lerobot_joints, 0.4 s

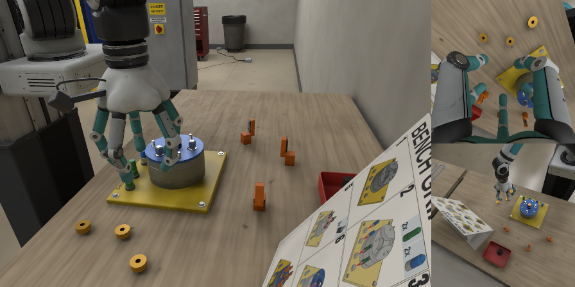R joints 41 22 114 0 44 -128, 421 -311 157, 0 0 -100, 6 100 0, 80, tips 0 -55 147, 42 -14 147, 26 37 147, -26 36 147, -43 -14 147. Torso joints 755. Base. Camera 626 -697 392, -19 87 -46, 98 20 -4
{"j1.pos": 40.9, "j2.pos": 22.1, "j3.pos": 114.2, "j4.pos": 0.4, "j5.pos": 43.8, "j6.pos": -127.8, "grip.pos": 50, "thumb_x.pos": 0.0, "thumb_y.pos": -54.5, "thumb_z.pos": 146.6, "index_x.pos": 42.3, "index_y.pos": -13.8, "index_z.pos": 146.8, "middle_x.pos": 26.5, "middle_y.pos": 36.7, "middle_z.pos": 147.0, "ring_x.pos": -25.9, "ring_y.pos": 35.6, "ring_z.pos": 146.6, "little_x.pos": -42.7, "little_y.pos": -13.7, "little_z.pos": 146.9, "t1.pos": 755.0, "forward.pos": 0.0, "left.pos": 0.0, "turn_left.pos": 0.0}

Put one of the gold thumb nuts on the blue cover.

{"j1.pos": 44.9, "j2.pos": 28.4, "j3.pos": 107.2, "j4.pos": 0.3, "j5.pos": 44.4, "j6.pos": -120.9, "grip.pos": 30, "thumb_x.pos": 0.0, "thumb_y.pos": -37.2, "thumb_z.pos": 146.6, "index_x.pos": 27.7, "index_y.pos": -8.6, "index_z.pos": 146.8, "middle_x.pos": 16.4, "middle_y.pos": 22.9, "middle_z.pos": 147.0, "ring_x.pos": -16.8, "ring_y.pos": 23.7, "ring_z.pos": 146.7, "little_x.pos": -27.3, "little_y.pos": -8.7, "little_z.pos": 146.9, "t1.pos": 755.0, "forward.pos": 0.0, "left.pos": 0.0, "turn_left.pos": 0.0}
